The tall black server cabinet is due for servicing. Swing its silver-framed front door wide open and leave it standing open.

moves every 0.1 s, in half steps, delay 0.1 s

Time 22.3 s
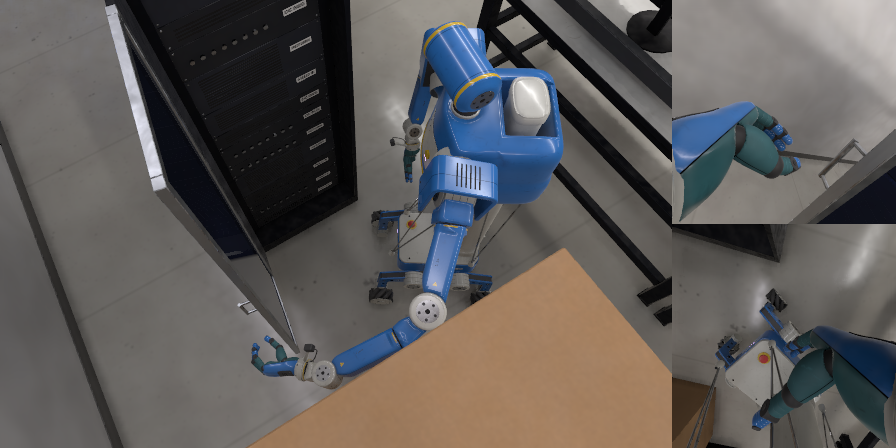C567 R555977499504540408501592540096t515488623i521606624m504606625e573863568 L430865307445534576581500559022t515472625i521435626m504435625e547831323

hold
hold
hold
hold
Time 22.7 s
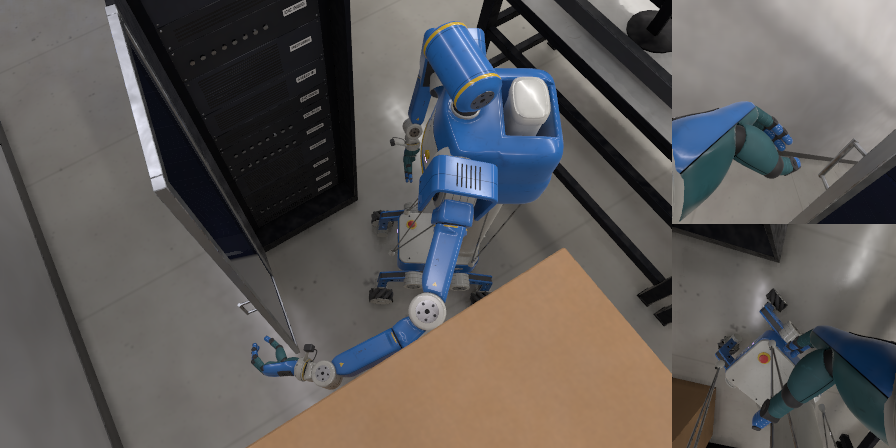C567 R555977499504540408501592540096t515488623i521606624m504606625e573863568 L430865307445534576581500558022t515472625i521435626m504435625e547831323

hold
hold
hold
hold
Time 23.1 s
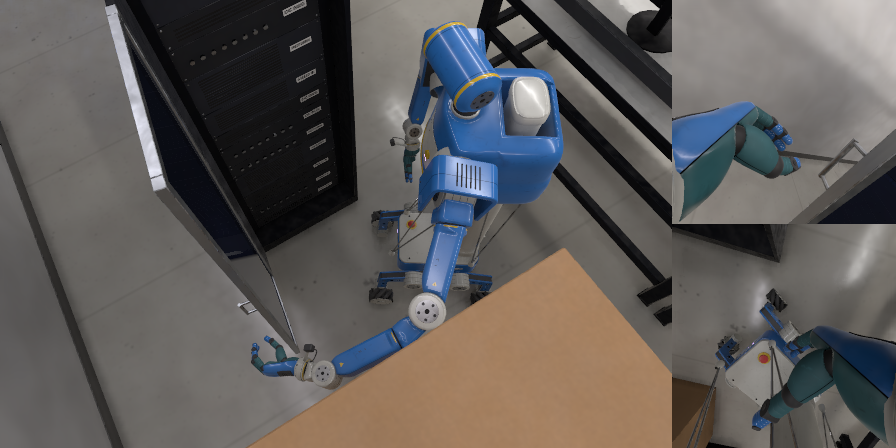C567 R555977499504540408501592540096t515488623i521606624m504606625e573863568 L430865307445534576581500558022t515472625i521435626m504435625e547831323

done
